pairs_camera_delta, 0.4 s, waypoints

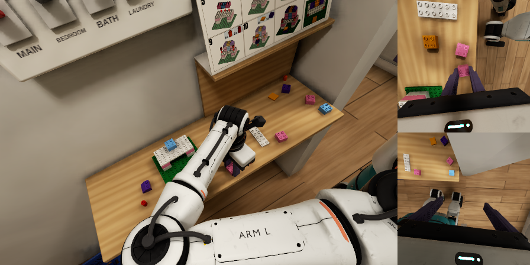R 563 -210 510, 13 56 82, 91 -39 12, 128. L 111 118 677, 13 56 82, 60 61 -52, 31. Base. Camera 652, -13 -56 -82

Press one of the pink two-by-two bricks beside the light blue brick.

L: position x=-5 y=-10 z=-12 grip=-31 | base forward=+0 left=+0 turn_left=+0.0
